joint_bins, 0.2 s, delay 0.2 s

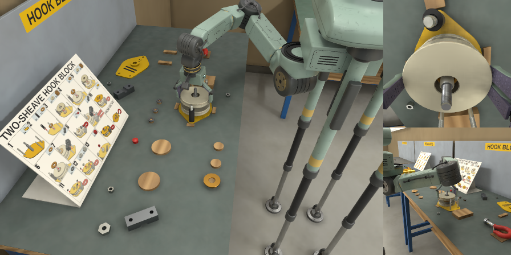R joints 63 105 -79 128 -72 98 -12, 577 -11 899, -5 -14 -99, 98 -20 -2, 117. Torso joints 617. Base. Camera 421 901 1603, 13 -72 -68, -98 -18 0

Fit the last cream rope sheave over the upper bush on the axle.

128 127 126 129 126 127 128 220 128 128 128 128
